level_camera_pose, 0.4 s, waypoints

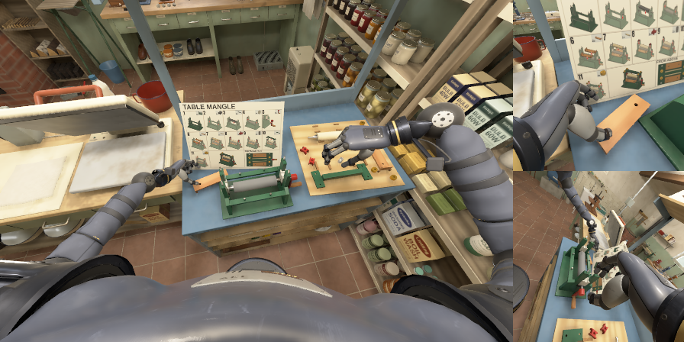R 230 434 297, -26 97 4, -96 -26 14, 40, tips 15 19 124, 24 75 125, 6 75 125, -10 40 66, -21 39 60. L -262 694 408, 57 82 7, 6 5 -100, 45, tips 15 -6 124, 15 -88 126, 6 -43 74, -10 -40 66, -21 -39 60. Base. Camera 746, 0 85 52, 100 0 0
R557609324474597504404474514040t500500500i500500500m500500500r500500500l500500500 L435674352557582507506505400045t500500500i500500500m500500500r500500500l500500500 B500500500

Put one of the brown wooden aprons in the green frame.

L432674342552582525541503409045i500499500m501500500r500500499
